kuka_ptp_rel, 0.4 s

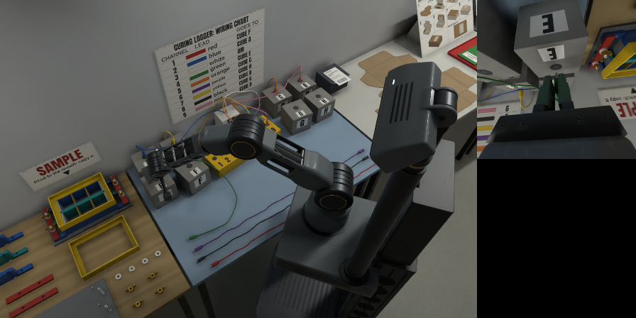R joints -9 49 79 -36 35 70, 679 33 149, 41 -28 -87, 56 83 0, 10. Torso joints 549. Base. Camera 79 667 1242, 24 -57 -78, -94 -34 -4

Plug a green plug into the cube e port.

GRIP(0.0)
